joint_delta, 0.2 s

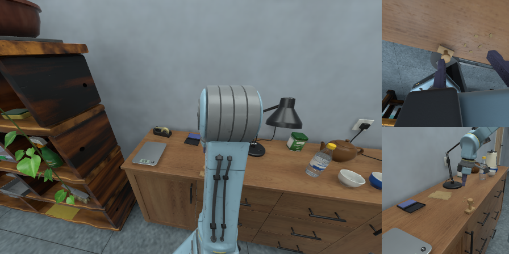R joints 36 7 -7 122 -9 49 -36, 353 -265 981, 14 -9 -99, -39 -92 3, 72. Torso joints 432. Base. Camera 9 127 1443, 65 -55 -52, -64 -77 0

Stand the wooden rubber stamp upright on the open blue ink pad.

R470479498570515398652500 B500500500
